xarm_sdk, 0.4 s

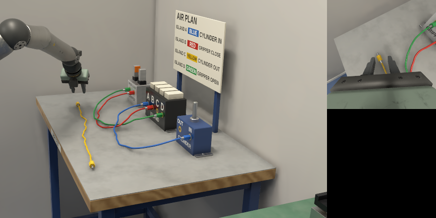R 632 303 84, 26 55 -79, 90 -43 0, 36. Camera 215 -1572 626, 38 87 -31, 92 -39 3
arm.set_servo_cartesian([631.7, 302.9, 84.1, -179.9, -37.8, 64.3])
arm.set_gripper_position(282)

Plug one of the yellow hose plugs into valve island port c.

arm.set_servo_cartesian([629.1, 306.2, 82.2, -179.8, -37.9, 65.2])
